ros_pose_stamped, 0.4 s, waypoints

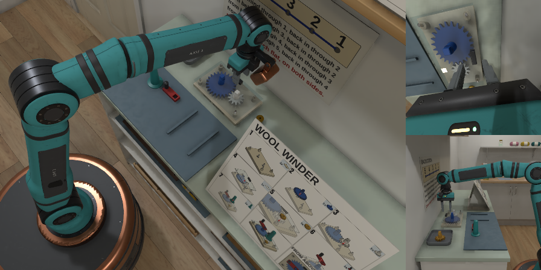R 758 155 80, 0 0 -100, 88 47 0, 40. Base. Camera 410 -445 1001, 16 41 -90, 96 -28 4
pose: {position: {x: 0.7578, y: 0.1553, z: 0.0796}, orientation: {x: 0.513, y: 0.859, z: -0.001, w: 0.001}}
gripper: {position: 0.0401}
base: {forward: 0.0000, left: 0.0000, turn_left: 0.000}

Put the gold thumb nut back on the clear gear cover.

pose: {position: {x: 0.7798, y: 0.0576, z: 0.0815}, orientation: {x: 0.274, y: 0.962, z: -0.001, w: 0.000}}
base: {forward: 0.0001, left: -0.0002, turn_left: 0.000}
